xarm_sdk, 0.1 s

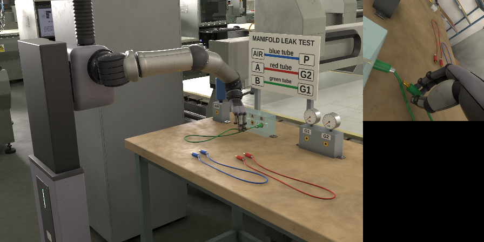R 555 -242 46, 1 0 -100, -51 -86 0, 8, tips 12 27 104, 21 48 106, 5 47 105, -8 37 47. Base. Camera -571 -1439 569, 55 78 -29, 81 -59 -4
arm.set_servo_cartesian([555.4, -241.9, 46.3, -179.8, -0.6, -30.6])
arm.set_gripper_position(81)
arm.move_thumb(12.2, 27.0, 104.5)
arm.move_index(20.5, 47.7, 105.7)
arm.move_middle(4.8, 46.9, 105.3)
arm.move_ring(-8.4, 36.5, 47.0)
base.move(0.0, 0.0, 0.0)

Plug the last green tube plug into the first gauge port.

arm.set_servo_cartesian([554.8, -242.8, 60.8, -179.8, -0.5, -30.7])
arm.set_gripper_position(0)
arm.move_thumb(14.2, 41.5, 99.6)
arm.move_index(18.7, 39.9, 102.7)
arm.move_middle(4.5, 39.9, 102.1)
arm.move_ring(-8.4, 36.2, 46.9)
base.move(-0.1, 0.0, 0.0)
